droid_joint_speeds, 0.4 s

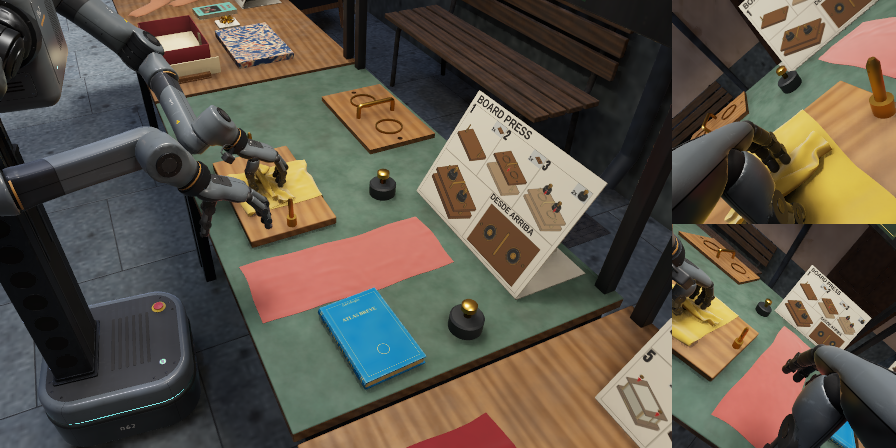R joints -33 58 14 130 52 -54 11, 420 -420 183, 0 -1 -100, 99 14 0, 96, tips 16 -12 122, 29 106 123, 6 107 125, -18 107 121. L joints 46 5 -79 72 7 -76 95, 534 -124 47, 2 0 -100, -99 -13 -2, 48, tips 17 -15 123, 27 -79 125, 6 -80 124, -16 -80 121. Torso joints 782. Base. Camera 377 -1291 899, 21 73 -65, 96 -29 -1

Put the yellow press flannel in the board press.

[0.00, 0.00, 0.00, 0.00, 0.00, 0.00, 0.00, 0.00, 0.000, 0.000, 0.000, 0.000, 0.000, 0.000, 0.000, 0.000, 0.000, 0.000, 0.000, 0.000, -0.01, 0.00, -0.01, -0.01, -0.03, 0.02, 0.02, 0.49, 0.000, 0.000, 0.000, 0.000, 0.000, 0.000, 0.000, 0.000, 0.000, 0.000, 0.000, 0.000, 0.000, 0.000, 0.000, 0.000]
